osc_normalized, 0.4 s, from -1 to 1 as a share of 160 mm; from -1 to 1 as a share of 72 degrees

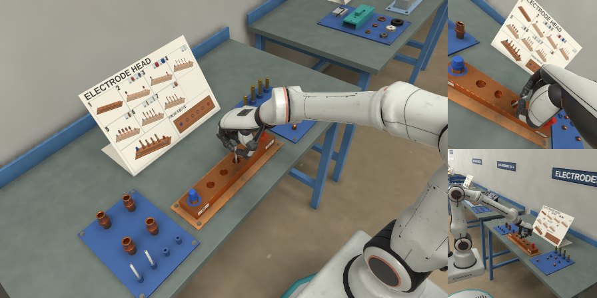R 568 7 66, 7 1 -100, 99 13 7, 0, tips 25 54 154, 27 77 156, 10 62 94, -14 59 84, -30 58 76. Base. Camera 46 449 826, 54 -41 -73, -66 -75 -7

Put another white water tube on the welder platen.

[-0.002, 0.003, -0.047, 0.000, 0.000, 0.000, 1.00, 0.000, 0.000, 0.000, 0.000, 0.000, 0.000, 0.000, 0.000, 0.000, 0.000, 0.000, 0.000, 0.000, 0.000, 0.000, 0.000, 0.000, 0.000]
